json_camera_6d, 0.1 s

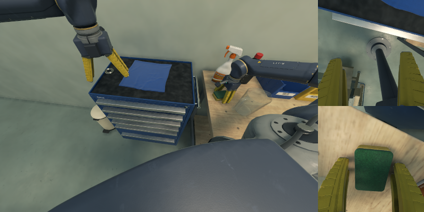R 438 -68 749, 0 59 81, -15 -80 58, 90. L -203 -120 438, 0 59 81, 98 -17 12, 110. Camera 1475, 0 -59 -81
{"right": {"position": [0.438, -0.068, 0.749], "rotation": [-0.989, 0.120, -0.083, -0.146, -0.800, 0.582], "gripper": 0.090}, "left": {"position": [-0.203, -0.120, 0.438], "rotation": [-0.206, -0.787, 0.581, 0.979, -0.168, 0.119], "gripper": 0.110}}

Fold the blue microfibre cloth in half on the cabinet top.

{"right": {"position": [0.438, -0.089, 0.723], "rotation": [-0.989, 0.119, -0.082, -0.145, -0.801, 0.581], "gripper": 0.090}, "left": {"position": [-0.209, -0.138, 0.460], "rotation": [-0.299, -0.773, 0.560, 0.954, -0.244, 0.173], "gripper": 0.110}}
